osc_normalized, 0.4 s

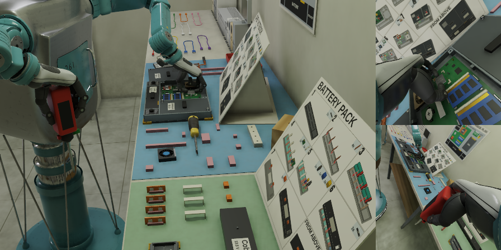R 335 -395 239, -2 15 -99, 62 78 10, 35, tips 14 13 124, 19 63 125, 4 64 125. L 447 267 16, -4 -1 -100, -96 -26 4, 12, tips 18 -28 107, 18 -65 108, 7 -44 63. Base. Camera 818 -1144 624, -24 86 -45, 97 24 -5

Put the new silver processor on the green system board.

[0.000, 0.000, 0.000, 0.000, 0.000, 0.000, 0.58, 0.000, 0.000, 0.000, 0.000, 0.000, 0.000, 0.000, 0.000, 0.000, 0.005, 0.007, -0.018, 0.000, 0.000, 0.000, 1.00, 0.000, 0.000, 0.000, 0.000, 0.000, 0.000, 0.000, 0.000, 0.000, 0.000, 0.000, 0.000]
